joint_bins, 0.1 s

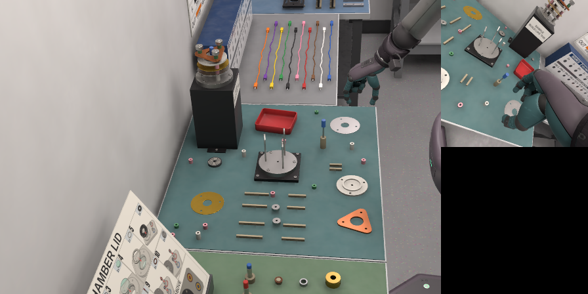R joints 59 12 9 133 71 27 -113, 346 -194 168, 0 0 -100, 100 0 0, 34, tips 15 13 125, 16 79 126, 6 44 74, -10 40 66, -21 39 60. Torso joints 755. Base. Camera 308 1378 1180, 23 -77 -60, -97 -23 -8

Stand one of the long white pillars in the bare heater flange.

127 133 132 129 144 124 114 62 128 130 128 128 128 128 128 128 128 128 128 128 128 128 128 128 128 128 128
